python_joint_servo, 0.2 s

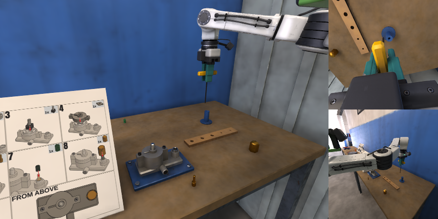R joints 33 93 -79 75 90 -101 -47, 968 -34 226, 0 0 -100, 100 -2 0, 20. Torso joints 403. Base. Camera 356 364 364, 88 -29 -37, -31 -95 -2
arm.servo_j([0.581, 1.618, -1.387, 1.303, 1.572, -1.761, -0.824])
arm.gripper.move(0.020)
torso.move(0.403)
base.move(0.000, 0.000, 0.000)

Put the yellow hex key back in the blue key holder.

arm.servo_j([0.575, 1.604, -1.411, 1.224, 1.552, -1.736, -1.008])
arm.gripper.move(0.000)
torso.move(0.400)
